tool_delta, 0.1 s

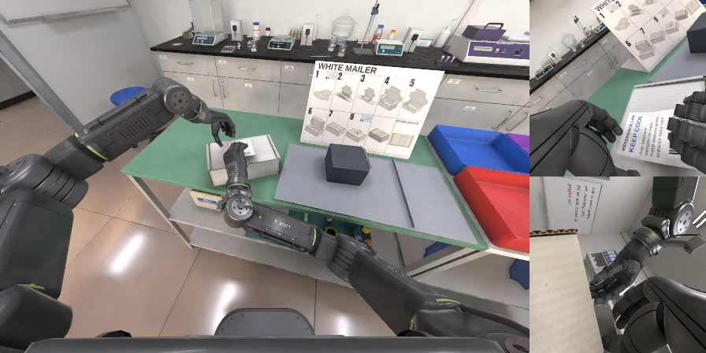R -76 369 424, 24 34 91, -45 -79 42, 14, tips 12 26 104, 18 53 105, 4 52 105, -10 53 102, -23 55 92. L -126 351 479, 15 99 -6, -53 3 -85, 44, tips 13 -12 105, 17 -69 106, 4 -67 105, -11 -67 102, -23 -69 92. Base. Head 0 48. Camera 1268, 0 75 67, 100 0 0

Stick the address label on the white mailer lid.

R500500500500500500501t500500500i500500500m500500500r500500500 L510486505496495519497t500497500i500501500m500501500r500502500l500502500 B500500500 E500500
